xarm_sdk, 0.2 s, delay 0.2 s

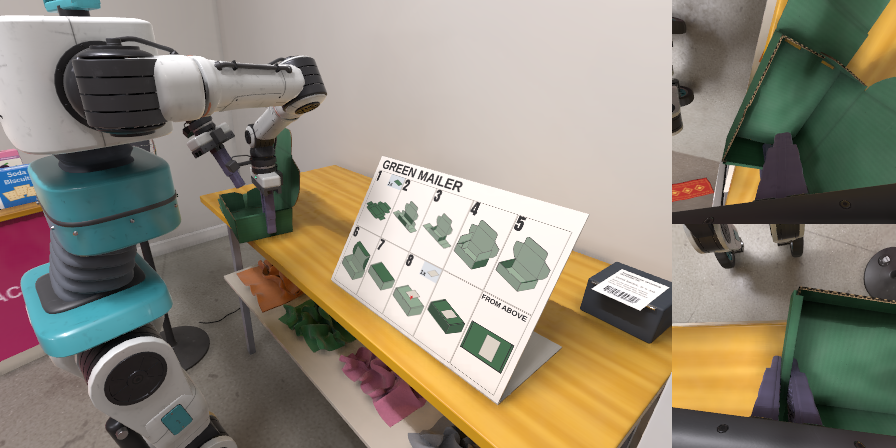R 420 69 809, 0 0 -100, 29 96 0, 9. L 410 199 913, 28 -35 -89, 93 34 16, 0. Base. Camera -92 -777 1264, 61 67 -42, 73 -68 -3
right.set_servo_cartesian([420.2, 68.8, 809.2, -179.9, 0.0, 162.9])
right.set_gripper_position(60)
left.set_servo_cartesian([410.1, 198.9, 913.2, 170.0, 24.9, 105.9])
left.set_gripper_position(0)
base.move(0.0, 0.0, 0.0)

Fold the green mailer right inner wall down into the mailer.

right.set_servo_cartesian([415.9, 56.7, 809.0, -179.9, -0.1, 161.3])
right.set_gripper_position(41)
left.set_servo_cartesian([408.9, 185.7, 913.4, 169.9, 24.9, 104.3])
base.move(6.3, 0.1, 2.2)
